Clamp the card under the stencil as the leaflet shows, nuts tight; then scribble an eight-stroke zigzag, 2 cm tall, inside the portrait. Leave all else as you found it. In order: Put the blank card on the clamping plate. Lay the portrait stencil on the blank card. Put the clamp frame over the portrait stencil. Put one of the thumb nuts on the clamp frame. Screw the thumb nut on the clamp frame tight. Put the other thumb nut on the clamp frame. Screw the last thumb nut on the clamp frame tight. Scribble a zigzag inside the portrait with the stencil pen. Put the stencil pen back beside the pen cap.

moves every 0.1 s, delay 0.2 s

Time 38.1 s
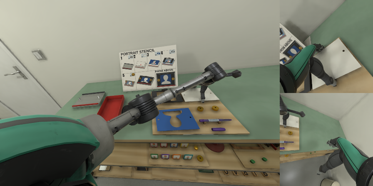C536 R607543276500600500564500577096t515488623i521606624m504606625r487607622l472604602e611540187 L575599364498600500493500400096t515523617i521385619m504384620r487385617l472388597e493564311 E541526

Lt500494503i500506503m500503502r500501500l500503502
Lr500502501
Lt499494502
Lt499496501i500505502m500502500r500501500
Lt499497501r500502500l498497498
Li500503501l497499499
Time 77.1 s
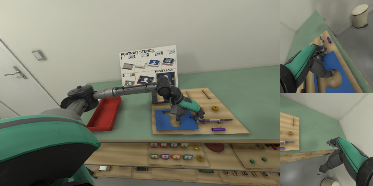C536 R607543276500600500564500577096t515488623i521606624m504606625r487607622l472604602e611540188 L542597316503600500400503505069t515495625i521411625m504411625r488410621l473409608e432554324 E541526

L499501500500500501500r500505500l500504500
Lt500496500l500501500
L500501500t500498500i500502500r500506500l500505500
Lt500493500i500505500m500502500
Lt500488500i500507500m500503500r500504500
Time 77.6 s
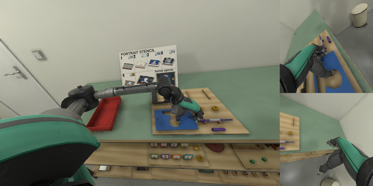C536 R608543276500600500564500577096t515488623i521606624m504606625r487607622l472604602e611540187 L541598316501600500400501505063t515493625i521416625m504415625r488416621l473414609e433554324 E541526

Lr500501500
Lt500486499i500506500m500503500l500501500
hold
Lt500487499l500501500
Li500507500
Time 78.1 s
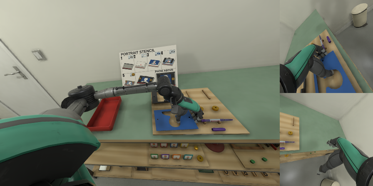C536 R608543276500600500564500577096t515488623i521606624m504606625r487607622l472604602e611540187 L541598316501600500400501505061t515493624i521417625m504417625r487418622l472419609e433554324 E541526

Lt500489500
Lt500490500i500506500
Lt500491500m500502500r500501500
Li500504500l502499500
Ll501495499
hold
Ll500495499
Ll500495499
Ll500495499
